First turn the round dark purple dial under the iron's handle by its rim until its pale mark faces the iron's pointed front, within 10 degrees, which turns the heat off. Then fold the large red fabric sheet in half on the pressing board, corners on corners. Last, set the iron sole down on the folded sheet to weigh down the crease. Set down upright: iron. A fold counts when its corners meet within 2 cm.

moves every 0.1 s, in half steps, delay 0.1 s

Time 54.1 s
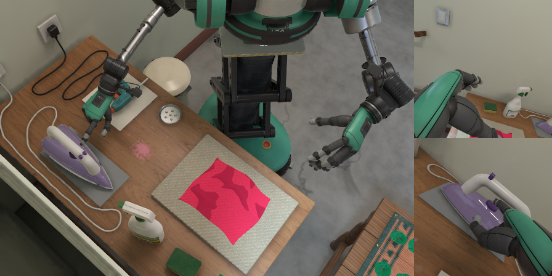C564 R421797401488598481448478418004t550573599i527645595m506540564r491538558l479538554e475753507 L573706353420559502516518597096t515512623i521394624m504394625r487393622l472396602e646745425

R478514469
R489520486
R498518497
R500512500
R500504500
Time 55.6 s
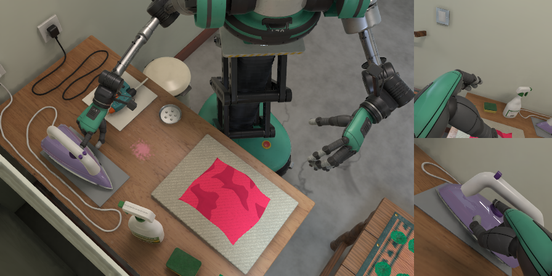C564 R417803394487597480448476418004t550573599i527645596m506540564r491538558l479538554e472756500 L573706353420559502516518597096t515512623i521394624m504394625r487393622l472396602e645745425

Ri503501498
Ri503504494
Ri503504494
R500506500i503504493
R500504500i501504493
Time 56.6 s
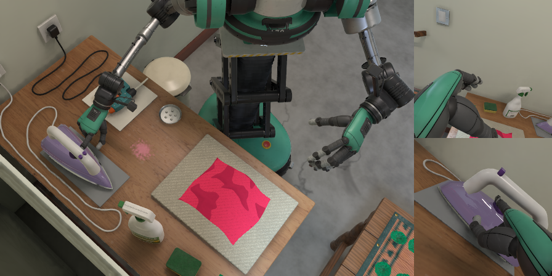C564 R418805394488597481448477418008t550573599i527651586m506540564r491538558l479538554e472757499 L573706353420559502516518597096t515512623i521394624m504394625r487393622l472396602e645745425

Ri498494509
R498502501i501489515
Ri504489515
Ri506488515
Ri505488514
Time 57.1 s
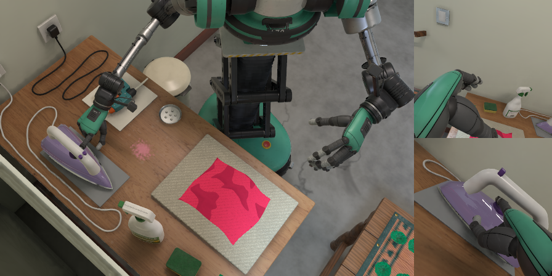C564 R417805393487597480448476418007t550573599i527649589m506540564r491538558l479538554e472757499 L573706353420559502516518597096t515512623i521394624m504394625r487393622l472396602e645745425

R503508508i502488514
R506508511i495488513
R509510515i490488512
R509510518i486488512
R504510522i486488512
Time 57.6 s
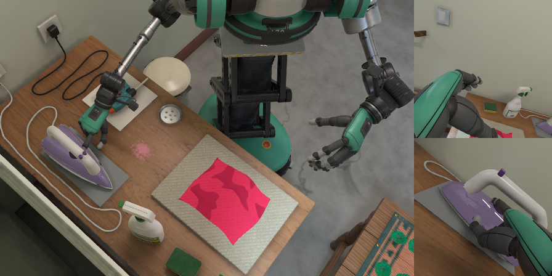C564 R419805395487597479448476418004t550573599i530644596m506540564r491538558l479538554e474757501 L573706353420559502516518597096t515512623i521394624m504394625r487393622l472396602e645745425

R498512524i487488511
R493512523i487488511
R488512524i487490509
R487512523i487491509
R487512520i487491508
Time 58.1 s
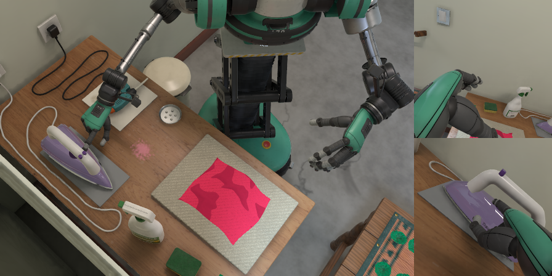C564 R420804397487597479450475417004t550573599i528644596m506540564r491538558l479538554e474754504 L573706352419559502516518597096t515512623i521394624m504394625r487393622l472396602e646745425

Ri487492508
R490510513i487493506
R491510512i487492508
R496506511
R506500511i486488512
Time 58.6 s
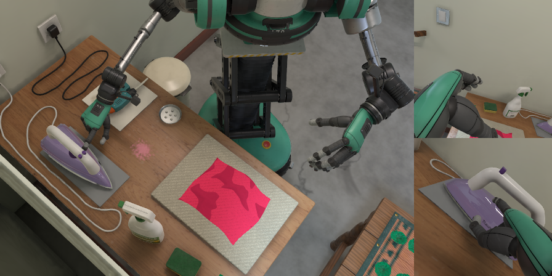C564 R420805399487597480451476416005t550573599i530646593m506540564r491538558l479538554e474753505 L573706352419559503516518597096t515512623i521394624m504394625r487393622l472396602e645745425

R519488521502510493500
R529474531504514492500i487487511e529496525
R535460536i496495504e518476539
R541450534502506496500i507506495e514466545
R531460524i510510492e512474531
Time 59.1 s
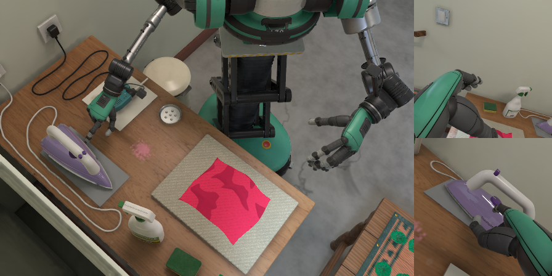C564 R426799406489598482445479419000t550573599i516633606m506540564r491538558l479538554e479752510 L572706353420559502516518597096t515512623i521394624m504394625r487393622l472396602e645745425

R516480511i509509492
R501496504 L497502500
hold
Ri501501499 L497500500
R500500500 Lm500503500
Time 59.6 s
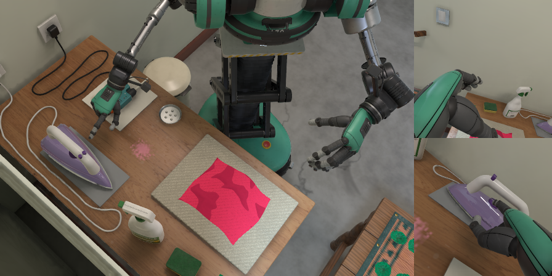C564 R429795408489598483444480419004t550573599i526643597m506540564r491538558l479538554e480748514 L572706353420559502516518597096t515512623i521394624m504394625r487393622l472396602e645745425

Li498500500m500520498r500513502l500503502
Li496500500m500547483r501546492l502524507
Li495500500m502556459r502562468l506556494
Lm502541454r502551450l507562465
Li498500500m502517466r501522456l504540454
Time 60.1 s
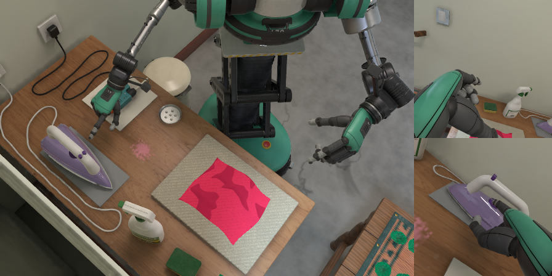C564 R429795408489598483444480419004t550573599i527644597m506540564r491538558l479538554e480748514 L572706353420559502516518597080t515512623i518394624m504440609r488437614l474422609e645745425

Lr501505477l502511463
Ll501500487
Lr501500498l501500498
Rt502497502i499497503 Lm500500499r500500498l500500498
Rt501479515i495488512m500501502r499500501 Lr500500498l500500498
Rt487450527i491475521m500501505r500500502l500500501 Lr500500498
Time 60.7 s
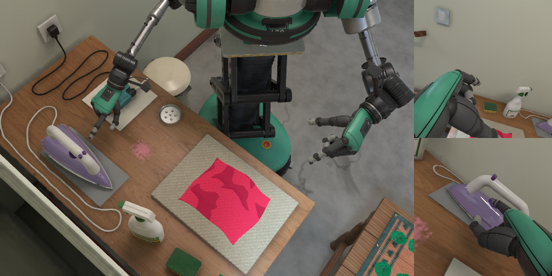C564 R429795408489598483444480419004t550573599i526643597m506540564r491538558l479538554e480748514 L572706353420559502516518597072t515512623i516395624m506457575r490460570l479462562e645745425

Rt476431524i491467522m501501507r500501505l500500503 Lr500500498l500499499
Rt467435511i494473516m501503509 Lr500500498
Rt476458499l500501504
Rt486480496
Rt494492498i499498501r500501501
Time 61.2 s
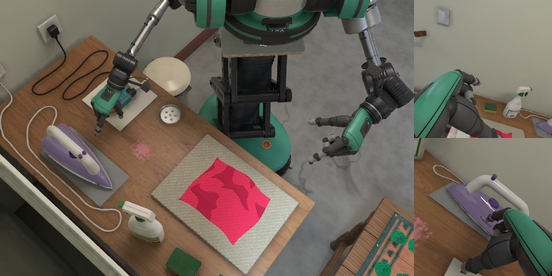C564 R429795408489598483444480419065t521495625i516608623m506543574r490539563l479538557e480748514 L572706353420559502516518597072t515512623i516395624m506456574r490460567l478461560e645745425

R502498499t497502500i499498500r500501503 Lt500499500i500501500
R525492491497500502500t498510501i499494502 L498524497495502494500t500494502i499506502
R561482478492502506500t500514501i500489501 L493558490488506484500t500489501i499511501
R584480465489502511500t500512501i500484502e562530495 L492582486484508479500t500485501i500515501
R590484456487502513500i500487500e544520494 L492586483483510478500t500488500i500512500
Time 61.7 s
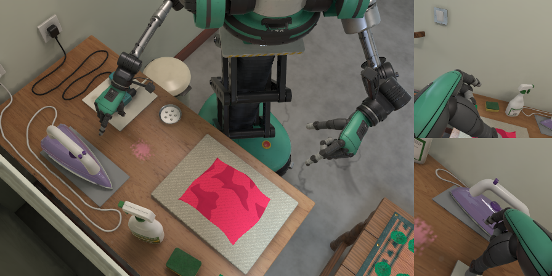C564 R434794406488597480445477420061t515496624i515600625m506544575r490540566l479539559e485751514 L572711352423563501519521596064t515507624i515400625m506456574r490460566l478461560e646747427

R589494452489502511500i500489500e525516491 L491588485482510476500t500490500i500510500
R587502449489502511500t500501498i500490500e518518484 L486586485483510475500t500489500i500512500
R587504453490502510500t500507499i500489500e514520482 L487588487483508475500t500487500i500512500
R591502458490502510500t500510500i500489500e508518481 L489586486482508476500t500489500i500511500
R593498464492500509500t500510500i500489500e497516480 L492588486482508476500t500491500i500507500
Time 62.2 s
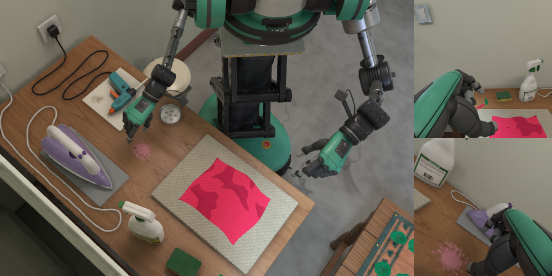C564 R456792393477593471446463424041t515506625i515580626m506544575r490540566l479539559e493756511 L569734348437578497533530590034t515488625i515421626m506456574r490460566l478461560e646751431

R594494465494500505500t500510500i500494500e481516475 L489586486483510478500t500492500i500505500
R594490471t500509500i500496500e465518464 L489588486485510477500t500501500
R595488473502500499500t500506500i500498500e454522450 L487588487482510476500t501490498i502515497m500500499r500499498l501500498
R594486478503498498500t501509498i502486497m500500498r500501499l500500499e451526439 L487588487482508476500t500498500i500503500m500500501r500499500l501500500
R595484483505498496500t500502500i500499500m499500500r500501500l501500500e479530440 L489588486482508476500t501489498i501509498m500500499r500500499l500500499
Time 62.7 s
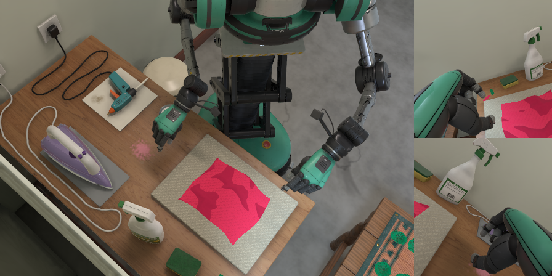C564 R480790385473591467447458427022t515520625i515570626m507544575r490540566l479539559e488761503 L567757343454588488547535581020t515479624i516430625m506457574r490460566l479461560e645754434

R597486489506498495500t500505499i500497499e510532444 L489588486482508476500t499501500i498495501m500500501
R599486487506498495500t499500501i498507501m500500501l500500501e519532440 L490586487483510478500r500500501l500500501
R597492486505498496500i499504500e512532427 L490588487483510478500t499504501i499495501r500500501l500500501
R595500480505498496500e515530421 L490588487483508478500
R568504483e514520439 L491564492487506483500
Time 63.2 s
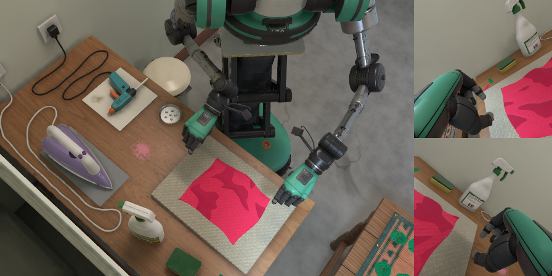C564 R505787381476592470446462425016t515524624i515568625m506544575r490541566l479539560e487769487 L565779339471593477560536571016t515475624i515432625m506457574r490460566l479461560e642757436

R531502491503500498500e508508468 L495528496
hold
hold
hold
hold
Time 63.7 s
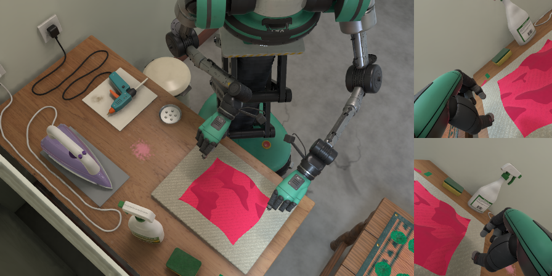C564 R514787379477593472446464424017t515524625i515569625m506544575r490541566l478539560e489771479 L564787338477593472565536567017t515476624i515431625m506457575r490460566l478461560e640758436

R495516474511500491500t500496500i500504501e505506474 L480516487513498490500t500504500i500496500
R487534450524502482500e499510440 L459534473524496482500
R483542435529502475500i500503500e504512426 L445542464529496478500
R481542436529502475500e500506424 L445544464529496478500
R485542444526502478500e494502429 L451540469527496476500
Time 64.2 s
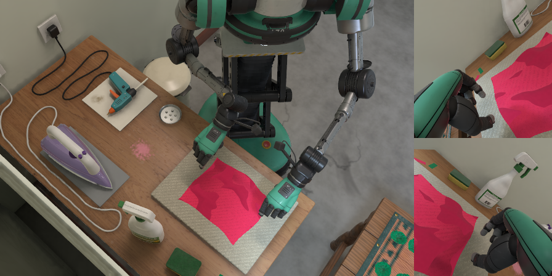C564 R512793371487598485442480421022t515521625i515573626m506544575r490541566l478539560e489773470 L558793334487598485566520572022t515479624i515428625m506457575r490460566l478461560e630755427

R486538453521502481500e495498441 L460538478523496480500
R491542472514502489500 L476540488513496487500
R497540487 L488540497
R500526497 L497528500e491494495
R501510502
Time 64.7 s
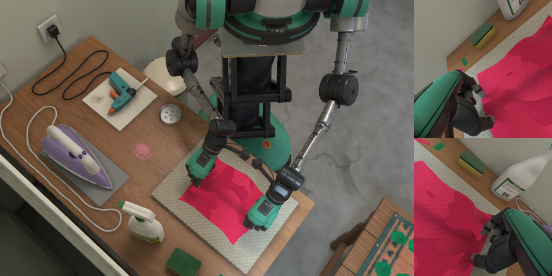C564 R510804362500600501439501420023t515520625i515573625m506544575r490541566l478539560e489773458 L550804330501600501566499576022t515479624i515427625m506457575r490460566l478461560e612747417

hold
hold
L500500500
R500502500 L500502500
R500506500 L500504500
